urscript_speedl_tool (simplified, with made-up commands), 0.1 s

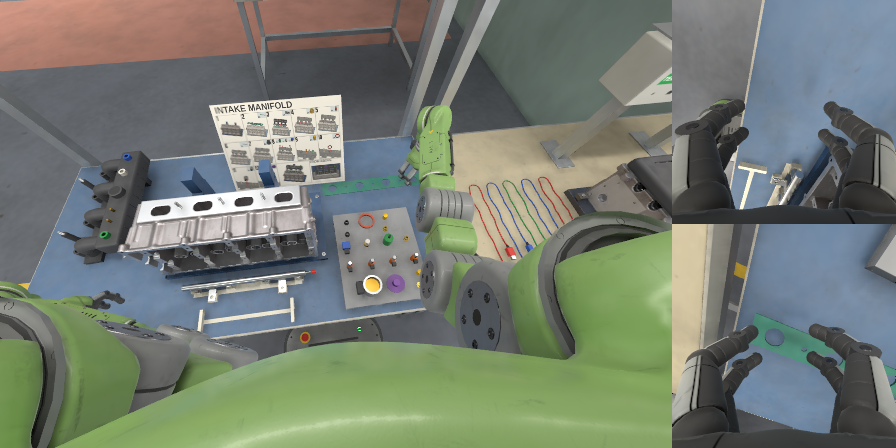R 293 715 565, 8 100 5, -85 9 -52, 56, tips 18 -36 147, 18 36 146, -18 36 146, -18 -35 146. L -592 682 52, 0 100 0, -40 0 92, 88, tips 18 52 147, 18 -52 147, -18 -52 147, -18 52 147. Base. Camera 750, 0 89 45, 100 0 0

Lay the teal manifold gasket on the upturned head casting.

right: speedl(in_tool([-0.112, 0.131, 0.011, -0.13, -0.11, -1.28]), a=5)
right: rq_move(141)
right: set_thumb([0.000, 0.000, 0.000])
right: set_index([0.000, 0.000, 0.000])
right: set_middle([0.000, 0.000, 0.000])
right: set_ring([0.000, 0.000, 0.000])
left: speedl(in_tool([0.000, 0.000, 0.000, 0.00, 0.00, 0.00]), a=5)
left: rq_move(77)
left: set_thumb([0.000, 0.000, 0.000])
left: set_index([0.000, 0.000, 0.000])
left: set_middle([0.000, 0.000, 0.000])
left: set_ring([0.000, 0.000, 0.000])
set_base([0.000, 0.000, 0.00])
